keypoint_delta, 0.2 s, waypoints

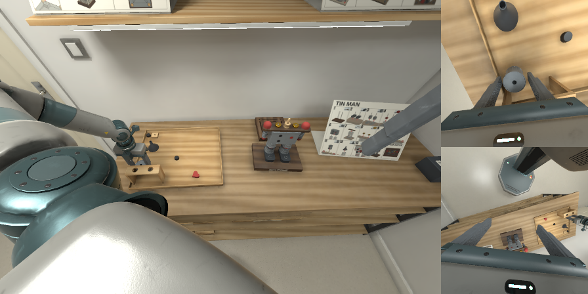R 298 222 146, -18 98 8, -92 -19 35, 128. L -398 747 473, 0 100 0, 100 0 -5, 72. Base. Head 36 51. Camera 1582, 0 78 63, 100 0 0

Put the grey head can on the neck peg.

R500500499 L500503500500499500500499500 B500500500
